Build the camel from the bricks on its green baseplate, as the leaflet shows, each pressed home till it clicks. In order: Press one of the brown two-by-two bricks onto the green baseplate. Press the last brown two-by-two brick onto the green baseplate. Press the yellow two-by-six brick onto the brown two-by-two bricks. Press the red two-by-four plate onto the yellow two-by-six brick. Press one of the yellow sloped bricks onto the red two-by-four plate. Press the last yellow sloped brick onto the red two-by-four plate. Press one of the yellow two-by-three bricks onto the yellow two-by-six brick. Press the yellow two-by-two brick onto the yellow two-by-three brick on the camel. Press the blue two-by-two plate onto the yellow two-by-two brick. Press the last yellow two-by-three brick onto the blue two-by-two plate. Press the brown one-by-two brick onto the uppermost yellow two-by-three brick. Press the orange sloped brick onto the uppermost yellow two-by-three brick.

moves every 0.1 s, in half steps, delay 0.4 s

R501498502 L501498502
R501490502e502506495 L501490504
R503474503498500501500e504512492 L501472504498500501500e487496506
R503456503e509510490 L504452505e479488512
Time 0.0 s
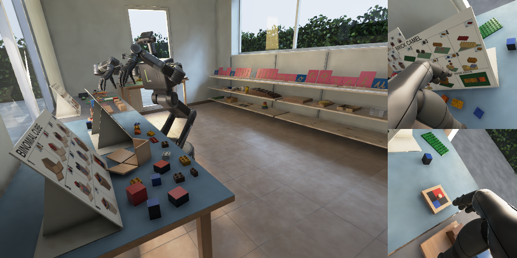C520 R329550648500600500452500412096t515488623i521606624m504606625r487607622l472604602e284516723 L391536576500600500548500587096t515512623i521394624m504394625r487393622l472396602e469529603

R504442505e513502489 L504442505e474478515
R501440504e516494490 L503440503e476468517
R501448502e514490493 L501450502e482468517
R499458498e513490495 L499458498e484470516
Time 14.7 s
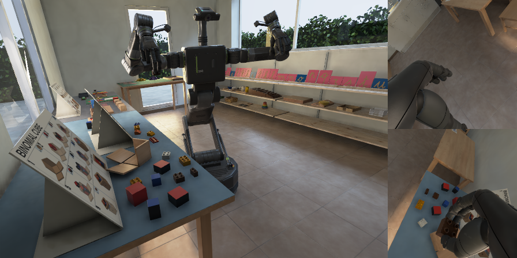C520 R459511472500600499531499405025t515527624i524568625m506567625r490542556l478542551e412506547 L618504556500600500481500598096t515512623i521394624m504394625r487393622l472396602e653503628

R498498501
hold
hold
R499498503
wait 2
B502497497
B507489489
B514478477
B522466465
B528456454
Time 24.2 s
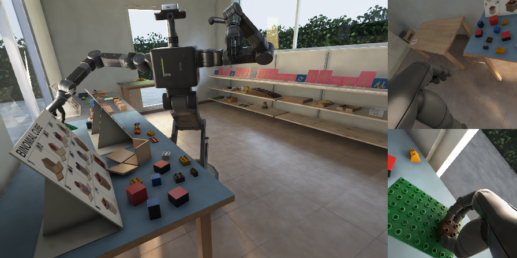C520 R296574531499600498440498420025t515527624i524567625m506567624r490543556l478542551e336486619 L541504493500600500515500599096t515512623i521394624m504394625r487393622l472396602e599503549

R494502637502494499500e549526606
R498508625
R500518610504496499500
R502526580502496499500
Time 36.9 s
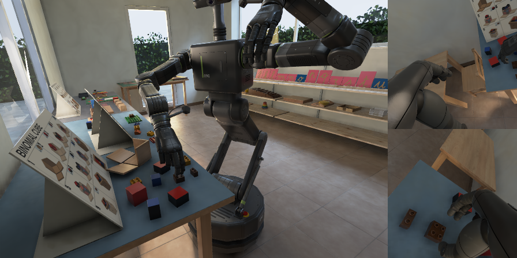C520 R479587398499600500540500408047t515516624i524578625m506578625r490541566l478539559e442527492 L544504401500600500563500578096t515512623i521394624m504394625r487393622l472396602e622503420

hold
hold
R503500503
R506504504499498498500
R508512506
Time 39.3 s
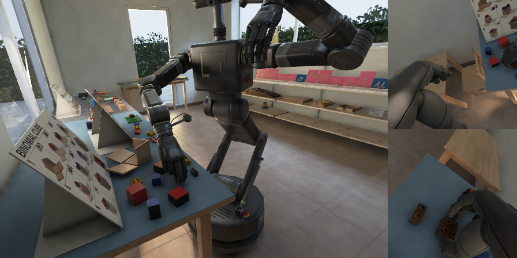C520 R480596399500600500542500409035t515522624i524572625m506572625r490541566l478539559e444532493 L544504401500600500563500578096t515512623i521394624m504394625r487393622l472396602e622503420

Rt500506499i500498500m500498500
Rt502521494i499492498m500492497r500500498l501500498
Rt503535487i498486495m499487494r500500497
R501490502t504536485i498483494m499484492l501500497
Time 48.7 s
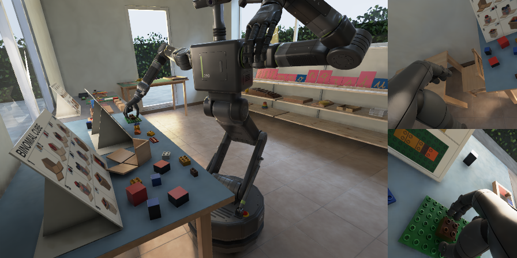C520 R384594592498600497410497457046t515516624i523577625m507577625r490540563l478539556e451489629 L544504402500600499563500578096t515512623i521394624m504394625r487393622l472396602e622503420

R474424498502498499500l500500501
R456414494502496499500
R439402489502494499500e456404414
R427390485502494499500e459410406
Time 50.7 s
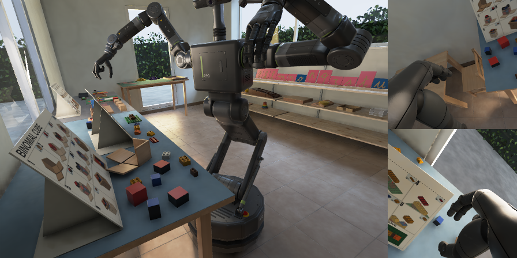C520 R362521565500600500417500444046t515516624i523577625m506577625r490540566l478539559e449438586 L544504402500600500563500578096t515512623i521394624m504394625r487393622l472396602e622503420

B501494514
B503488527
B504482539
B505477550
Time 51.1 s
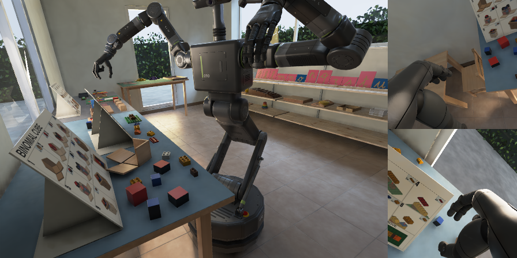C520 R361521564500600500417500444046t515516624i523577625m506577625r490540566l478539559e448438586 L544504401500600500563500578096t515512623i521394624m504394625r487393622l472396602e622503420

B507472561
B508469569
B509466575
B509464580
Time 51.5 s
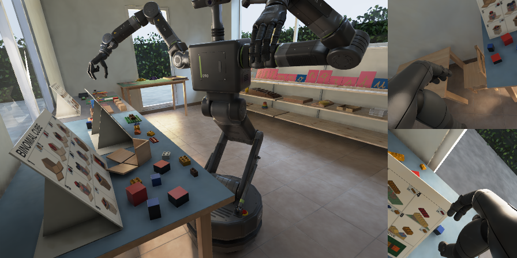C520 R355520552500600500422500438046t515516624i523577625m506577625r490540566l478539559e437438579 L550504405500600500556500583096t515512623i521394624m504394625r487393622l472396602e627503433

B510463582
B510464580
B509465578
B508468573
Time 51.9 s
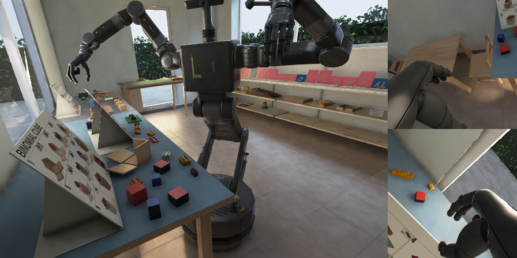C520 R341521521500600500436500423046t515516624i523577625m506577625r490540566l478539559e415438563 L562504416500600500539500592096t515512623i521394624m504394625r487393622l472396602e631503459

B508470568
B507474559
B505478549
B504483537
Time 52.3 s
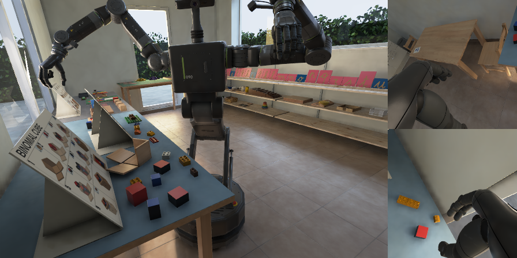C520 R333521482500600500455500411046t515516624i523577625m506577625r490540566l478539559e397438540 L572504430500600500517500599096t515512623i521394624m504394625r487393622l472396602e631503487

R504496501 B502489523
B501495511
hold
hold
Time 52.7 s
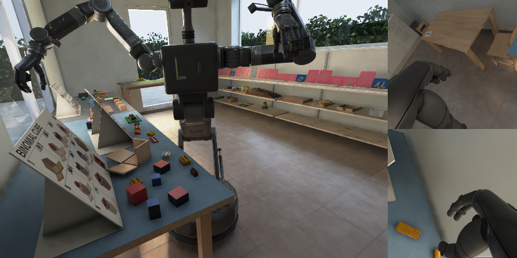C520 R333521453500600500471500404046t515516624i523577625m506577625r490540566l478539559e388438524 L578504441501600500500500600096t515512623i521394624m504394625r487393622l472396602e627503505

hold
hold
R497520499e487510505
R499542496e471522508
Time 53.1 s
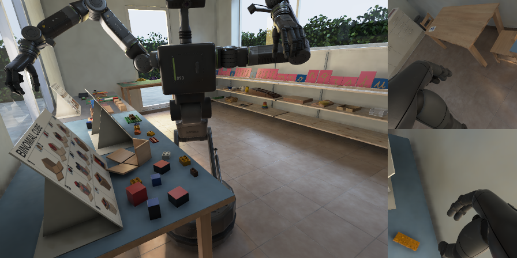C520 R334521449500600500473500404046t515516624i523577625m506577625r490540566l478539559e387437522 L579504443500600500498500600096t515512623i521394624m504394625r487393622l472396602e626503508

R499574496
R499594496
R499618498
R501630496
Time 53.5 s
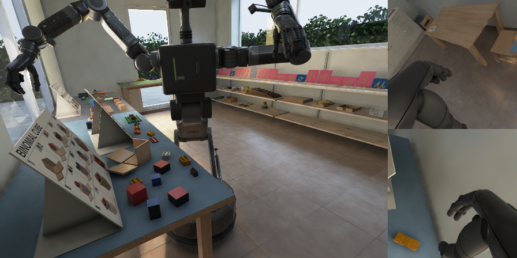C520 R334523449500600500472500404046t515516624i523577625m506577625r490540566l478539559e385439523 L579504443500600500498500600096t515512623i521394624m504394625r487393622l472396602e626503508

R501638496
R500636494
R501634496
R501630496501498502500
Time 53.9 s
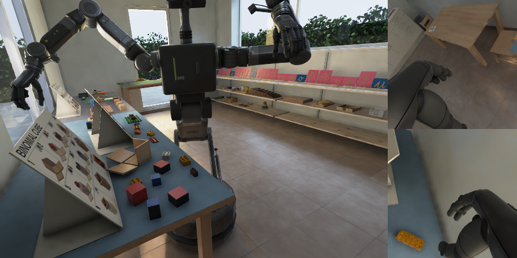C520 R334542449500600500473500404046t515516624i523577625m506577625r490540566l478539559e374449521 L579504443500600500498500600096t515512623i521394624m504394625r487393622l472396602e626503508

R503614497
R505592496
R506562498498500501500
R504536499
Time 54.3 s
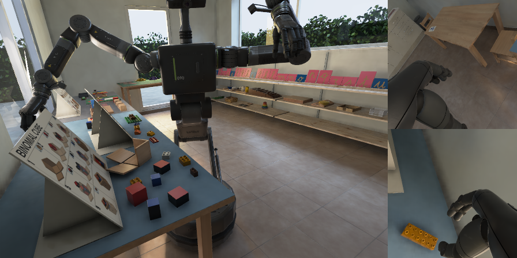C520 R334569448500600501473501404046t515516624i523577625m506577625r490540566l478539559e362467519 L579504443500600500498500600096t515512623i521394624m504394625r487393622l472396602e626503508

R503516501
hold
R502498499
hold
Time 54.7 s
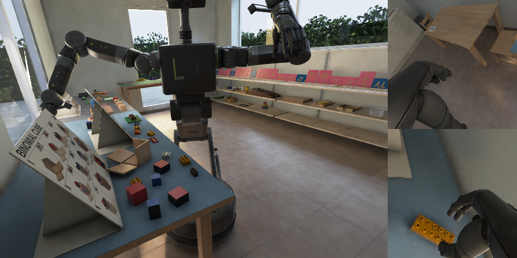C520 R334586448500600500473500404046t515516624i523577625m506577625r490540566l478539559e357479518 L579504443500600500498500600096t515512623i521394624m504394625r487393622l472396602e626503508

hold
hold
R504508499
R506518498
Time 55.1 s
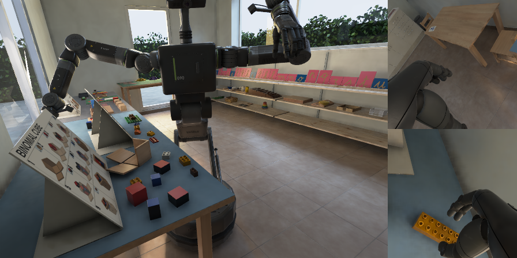C520 R334588448500600500473500404046t515516624i523577625m506577625r490540566l478539559e357480518 L579504443500600500498500600096t515512623i521394624m504394625r487393622l472396602e626503508

R506528500
R504528499
R504526499
R504522499
R504514499
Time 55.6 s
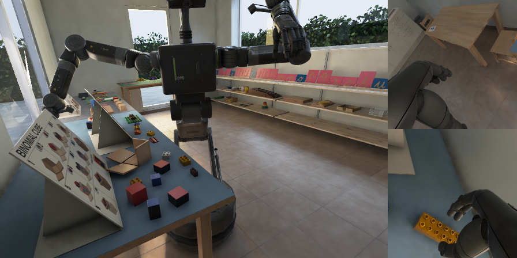C520 R335590447500600500473500404046t515516624i523577625m506577625r490540566l478539559e356483518 L579504443500600500498500600096t515512623i521394624m504394625r487393622l472396602e626503508

R502510499
hold
hold
hold
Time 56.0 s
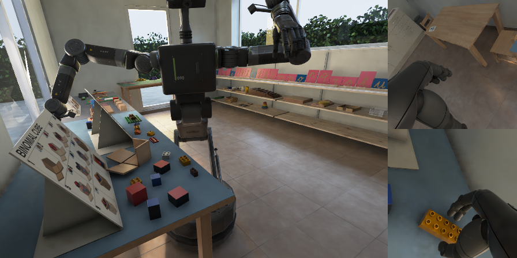C520 R335595447500600500473500404046t515516624i523577625m506577625r490540566l478539559e355487518 L579504443500600500498500600096t515512623i521394624m504394625r487393622l472396602e626503508

Rt500503500i500497500m500497500
Rt500505500i500495500m500495500
Ri500495500m500495500
Rt500504500i500495500m500495500
Rt500504500i500495500m500495500
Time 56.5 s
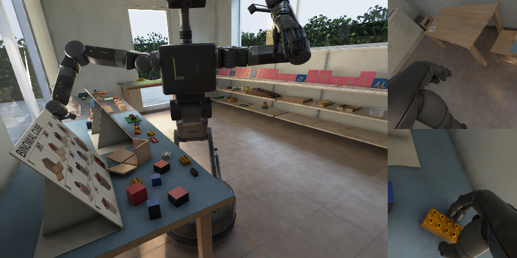C520 R335596447500600500473500404045t515517624i523576625m506576625r490540566l478539559e355488518 L579504443500600500498500600096t515512623i521394624m504394625r487393622l472396602e626503508

Ri500495500m500495500
Rt500504500i500495500m500495500
Rt500499500i500495500m500495500
Rt500507499i500497499m500497499
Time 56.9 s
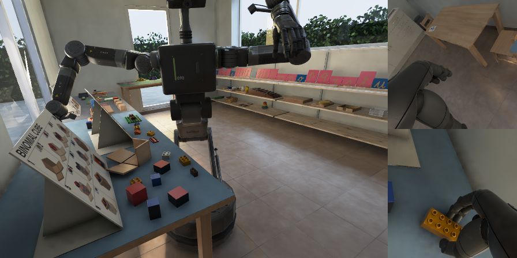C520 R335596447500600500473500404032t515522624i523569625m506570625r490540566l478539559e355488518 L579504443500600500498500600096t515512623i521394624m504394625r487393622l472396602e626503508

Rt502522494i499491497m500492496r500500498l501501498
Rt504536487i498486495m500486493r500500497
Rt504537485i498483494m499484492r500500497l501500497
R502496499t504537485i497481493m499482492r500500497l500500498
R502484499r500500497l500500498
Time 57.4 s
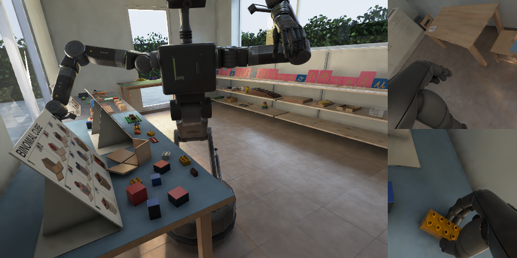C520 R335596447500600500473500404027t515524624i524566625m506566625r490540566l479539559e355487518 L579504443500600500498500600096t515512623i521394624m504394625r487393622l472396602e626503508

R502470499r500500497l500500498
R504446499r500500497l501501498
R506426498
R503400497r500501497l500501498
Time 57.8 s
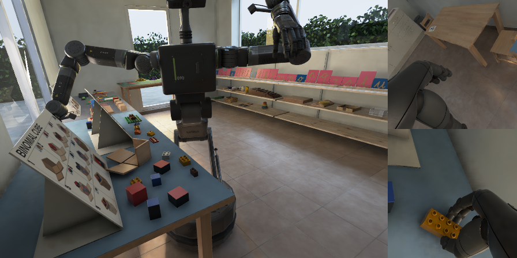C520 R336595447500600500473500404025t516525624i523566625m506566625r490540562l479539556e355487518 L579504443500600500498500600096t515512623i521394624m504394625r487393622l472396602e626503508

R501382497
R503368497
R506368498t503536485r500501499l500501499
R504368499e559408512
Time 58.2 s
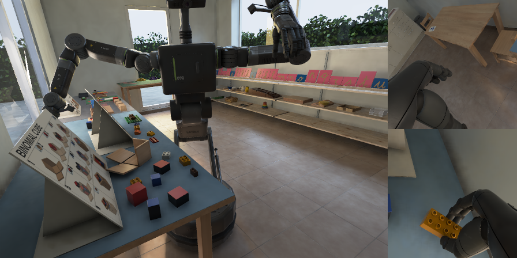C520 R336583447499600500473500404025t516525624i523566625m506566625r490540559l479540553e359475518 L579504443501600500498500600096t515512623i521394624m504394625r487393622l472396602e626503508

R502370499e560418513
R499370503500500500500r499501499l500500499e562426515
R498370505
R498376505
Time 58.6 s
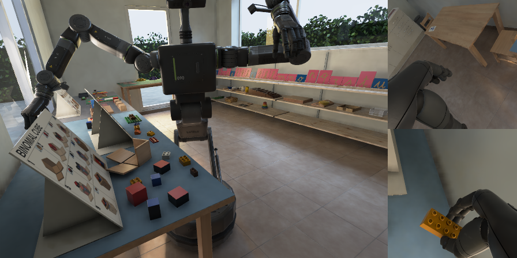C520 R336557447499600500473500404025t515525624i523566625m506566625r490542557l478542552e369455519 L579504443501600500498500600096t515512623i521394624m504394625r487393622l472396602e626503508

R501386502e551454514
R502414499e533472516
R499440498e516488516
R497468499e506496511
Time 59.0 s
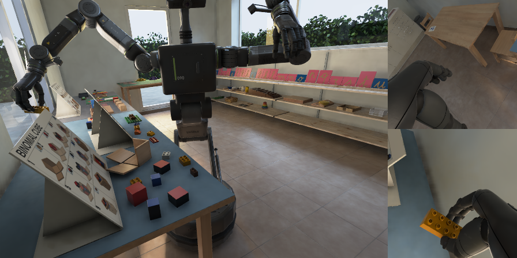C520 R336532448499600500473499404025t515525624i523566625m506566625r490542556l478542551e382442522 L579504443501600500498500600096t515512623i521394624m504394625r487393622l472396602e626503508

hold
hold
hold
hold
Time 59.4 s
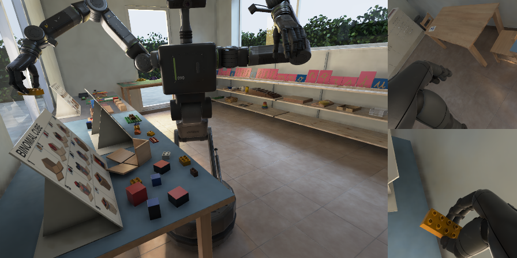C520 R336519448499600500473500404025t515525624i523566625m506566625r490542556l478542551e386438524 L579504443500600500498500600096t515512623i521394624m504394625r487393622l472396602e626503508

B496504493
B490511479
B483520463
B477528450
R508492506499500503500 B471535438
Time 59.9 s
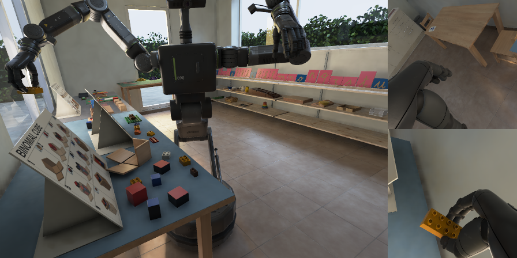C520 R336519448499600500473500404025t515525624i523566625m506566625r490542556l478542551e386438525 L579504443500600500498500600096t515512623i521394624m504394625r487393622l472396602e626503508

B467540429
B466543424
B466544423
B467542426
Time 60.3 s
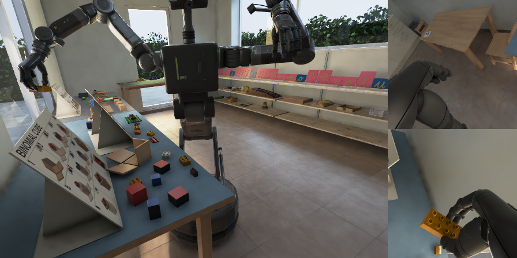C520 R336519473500600500463500407025t515525624i523566625m506566625r490542556l478542551e397438548 L576504441501600500509500600096t515512623i521394624m504394625r487393622l472396602e632503499

B469538431
B473533440
B477527450
B483520465
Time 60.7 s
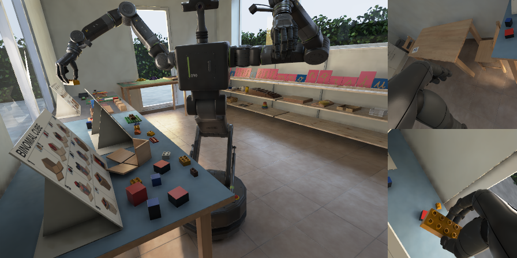C520 R346519528499600500442499419025t515525624i523566625m506566625r490542556l478542551e419438582 L572504439500600500533500595096t515512623i521394624m504394625r487393622l472396602e639503483

B491511481
hold
hold
hold
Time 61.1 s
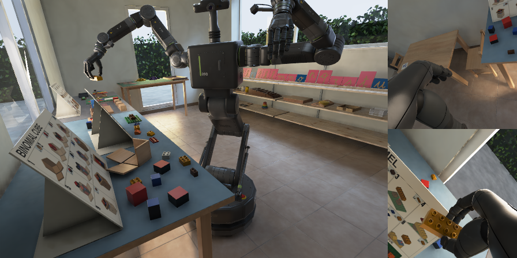C520 R357519556498600500431499428025t515525624i523566625m506566625r490542556l478542551e438438601 L569504438500600500545500589096t515512623i521394624m504394625r487393622l472396602e641503471

hold
hold
hold
hold
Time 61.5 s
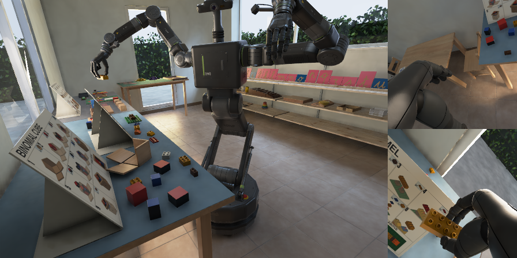C520 R359520560499600500430500429025t515525624i523566625m506566625r490542556l478542551e440438602 L568504437500600500547500588096t515512623i521394624m504394625r487393622l472396602e641503470

hold
hold
R503516508500502500500
R511534520500506500500
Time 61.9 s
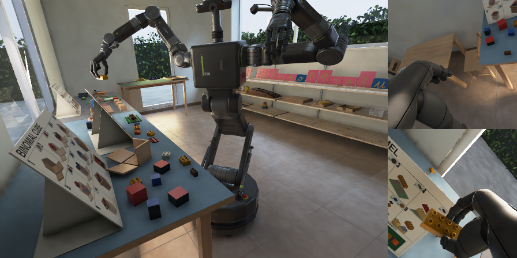C520 R359519560499600500430499429025t515525624i523566625m506566625r490542556l478542551e440438602 L569504437500600500547500588096t515512623i521394624m504394625r487393622l472396602e641503471

R521562537500510500500
R527580548500512500500
R535600560500514500500
R539610565500516500500
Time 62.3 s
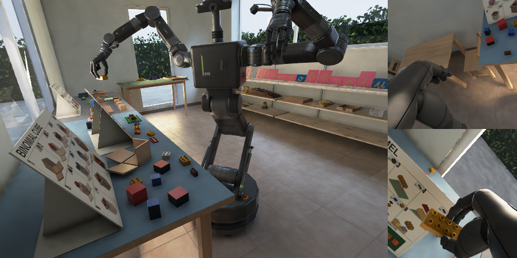C520 R359521561499600500429499429025t515525624i522566625m506566625r490542556l478542551e440439604 L568504437500600500547500588096t515512623i521394624m504394625r487393622l472396602e641503471

R540614569500518500500
R540614567502518499500
R539612565502516499500
R538610561502516499500
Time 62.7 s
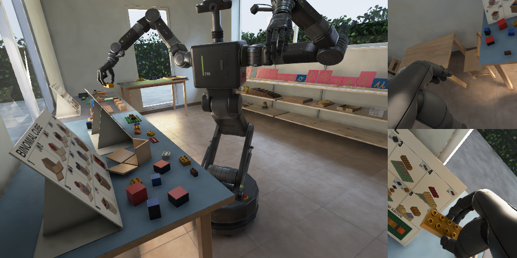C520 R365537571499600500423499436025t515525624i522566625m506566625r490542556l478542551e439443612 L568504437500600500547500588096t515512623i521394624m504394625r487393622l472396602e641503470

R538614561500516500500
R536612557500516500500
R533600546502514499500
R526580533502510499500e490562533
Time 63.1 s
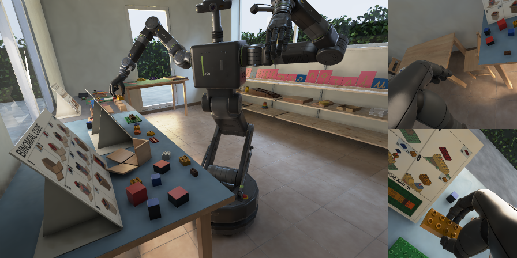C520 R373560584499600500416499445025t515525624i522566625m506566625r490542556l478542551e436455625 L568504437500600500547500588096t515512623i521394624m504394625r487393622l472396602e641503470

R515556518
R506536506
R500518500
hold
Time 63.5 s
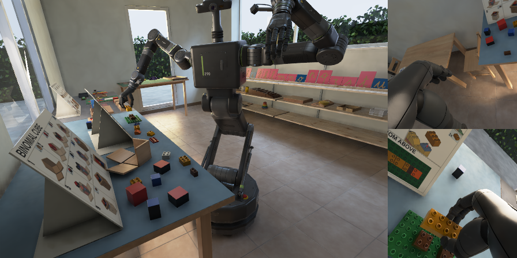C520 R380581594499600500411499454025t515525624i522566625m506566625r490542556l478542551e435470636 L568504438500600500547500588096t515512623i521394624m504394625r487393622l472396602e641503471

hold
Rt502536485i499481493m499483493r500501500
hold
hold
